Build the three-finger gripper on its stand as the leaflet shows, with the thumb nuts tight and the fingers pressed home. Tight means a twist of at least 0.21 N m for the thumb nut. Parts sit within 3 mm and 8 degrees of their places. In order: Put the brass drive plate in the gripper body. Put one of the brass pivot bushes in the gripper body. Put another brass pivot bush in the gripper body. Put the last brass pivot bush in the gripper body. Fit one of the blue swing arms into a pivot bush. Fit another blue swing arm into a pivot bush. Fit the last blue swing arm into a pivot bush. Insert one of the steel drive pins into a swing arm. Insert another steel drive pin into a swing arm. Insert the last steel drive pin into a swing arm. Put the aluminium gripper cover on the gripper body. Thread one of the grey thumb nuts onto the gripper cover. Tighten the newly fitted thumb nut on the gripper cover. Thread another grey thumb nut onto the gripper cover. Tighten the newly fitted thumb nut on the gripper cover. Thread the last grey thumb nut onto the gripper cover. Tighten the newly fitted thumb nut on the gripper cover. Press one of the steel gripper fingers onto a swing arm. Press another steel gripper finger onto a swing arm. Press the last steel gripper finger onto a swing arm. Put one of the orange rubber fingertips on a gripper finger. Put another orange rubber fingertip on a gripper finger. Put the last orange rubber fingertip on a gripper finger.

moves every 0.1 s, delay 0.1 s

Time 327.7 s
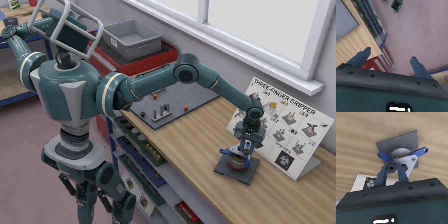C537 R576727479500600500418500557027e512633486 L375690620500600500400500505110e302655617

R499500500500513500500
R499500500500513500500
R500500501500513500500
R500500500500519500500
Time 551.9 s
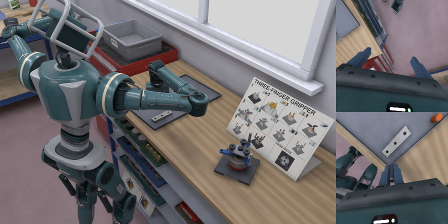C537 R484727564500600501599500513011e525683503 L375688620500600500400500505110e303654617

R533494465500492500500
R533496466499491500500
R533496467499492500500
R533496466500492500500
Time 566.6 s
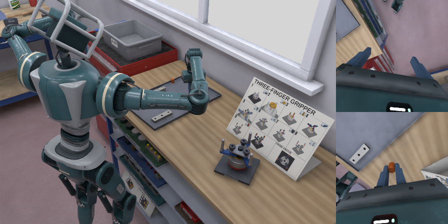C537 R528718575500600502598500521018e525680501 L375688620500600500400500505110e303654617

R519495458
R519495459
R520494458
R521494457
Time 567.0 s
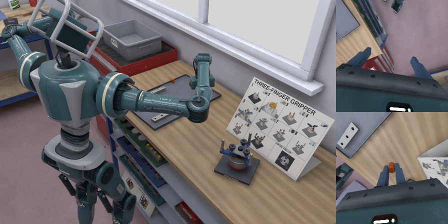C537 R537715556500600502598500521018e523676483 L375688620500600500400500505110e303654617

R522494457
R522494458
R521495458e486492473
R520496458
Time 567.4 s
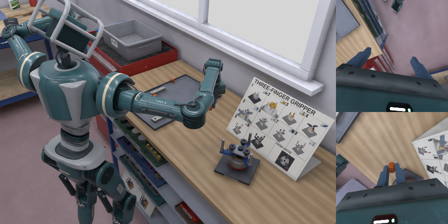C537 R545713539500600502598500521018e517670468 L375688620500600500400500505110e303654617

R520495457
R519494457e486492479
R520494457
R522495457
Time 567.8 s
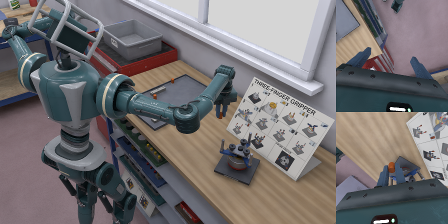C537 R554710518500600502598500521018e510667457 L375687620500600500400500505110e303654617

R521496457
R521495457
R521495457
R521496457e496501495
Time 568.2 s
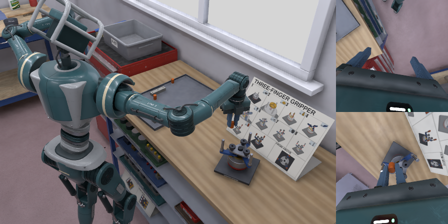C537 R563708501500600502598500521018e506664452 L375688620500600500400500505110e303654618

R521496457
R521497457
R519501460
R516505466
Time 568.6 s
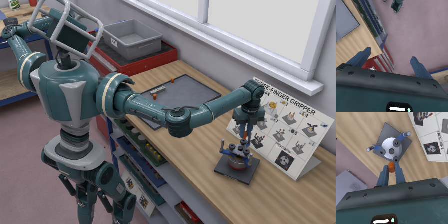C537 R573706479499600502598500521018e504664450 L375687620500600500400500505110e303654617

R510513479
R504519491
R501516497
R500509500
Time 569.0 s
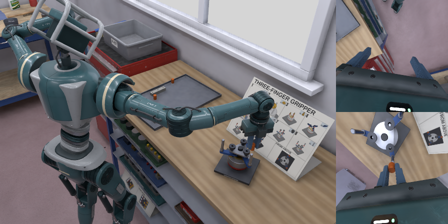C537 R577712469500600502598500521018e505664451 L375688620500600500400500505110e303654617

R500504501
hold
hold
hold
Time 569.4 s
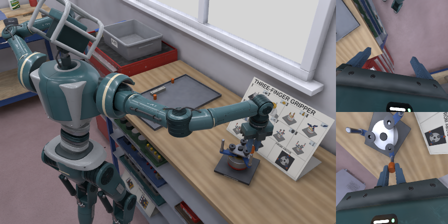C537 R578714469500600502598500521018e505664451 L375688620500600500400500505110e303654617

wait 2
R500500501
hold
R501500500
R501501500
R500503500
R499504500
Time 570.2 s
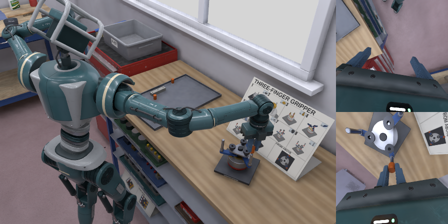C537 R578714469500600502598500521018e505664451 L375688620500600500400500505110e303654618

R499503500
R500502500
R500502500
R500502500
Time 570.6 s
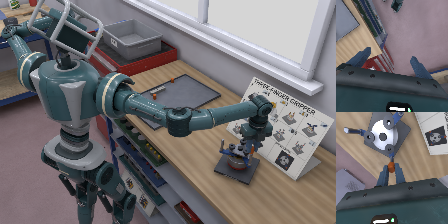C537 R578716469500600502598500521018e505664451 L375688620500600500400500505110e303654618

R500502499
hold
R501501500
R501502501
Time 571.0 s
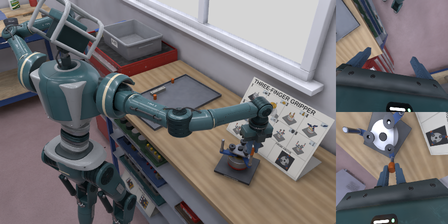C537 R578716469500600502598500521018e505664451 L375688620500600500400500505110e303654618

R500504501
R500505501
R500507501
R500509501
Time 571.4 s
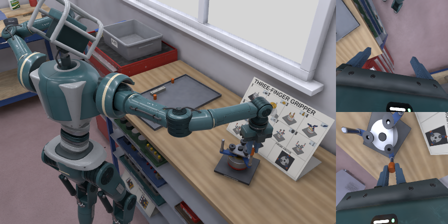C537 R578717469501600502598499521018e505664451 L374688620500600500400500505110e303654618

R501501500500500500500
R500501501500500501500
hold
hold
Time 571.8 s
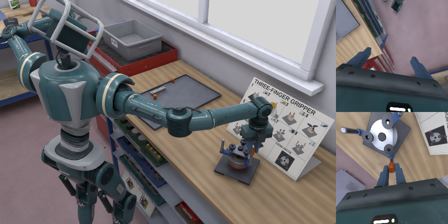C537 R578717469501600501598499521018e505664451 L375688620500600500400500505110e303654617

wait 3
R500502501
R500504501
R500505501
R500506501
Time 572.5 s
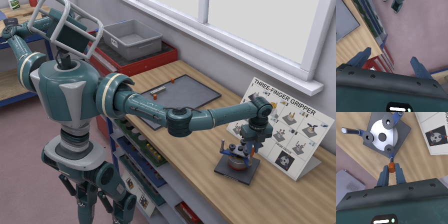C537 R578717469500600501598499521018e505664451 L375688620500600500400500505110e303654618

R501508501
R501509501
R500511501
R500512501
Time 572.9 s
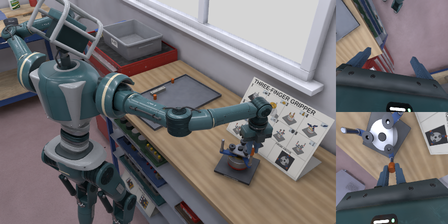C537 R578717469501600501598499520018e505664451 L374688620500600500400500505110e303654618

R501513501
R501514501
R501515501
R502502500500500501500
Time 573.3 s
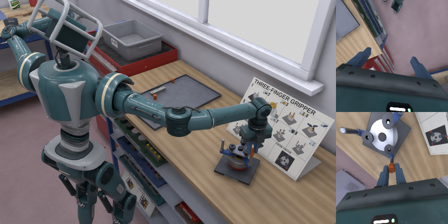C537 R578718469501600501598498520018e505664451 L374688620500600500400500505110e303654618

hold
hold
hold
hold
